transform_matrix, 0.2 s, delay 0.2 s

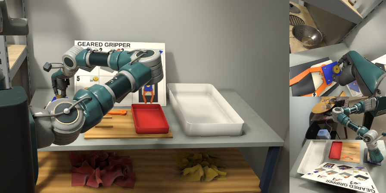R 562 -279 84, 0 -1 -100, 97 24 0, 17, tips 15 24 124, 15 70 126, 6 43 69, -10 40 61, -22 40 55. Base. Camera -683 12 656, 80 -45 -41, -46 -89 7
matrix: -0.235 0.972 0.003 0.562 0.972 0.235 -0.009 -0.279 -0.010 0.001 -1.000 0.084; gripper: 0.017; thumb: 0.015 0.024 0.124; index: 0.015 0.070 0.126; middle: 0.006 0.043 0.069; ring: -0.010 0.040 0.061; little: -0.022 0.040 0.055
base: 0.000 0.000 0.000

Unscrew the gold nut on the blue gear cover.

matrix: 0.516 0.856 0.005 0.562 0.856 -0.516 -0.006 -0.278 -0.003 0.007 -1.000 0.084; gripper: 0.018; middle: 0.006 0.043 0.074; ring: -0.010 0.039 0.065; little: -0.021 0.039 0.060
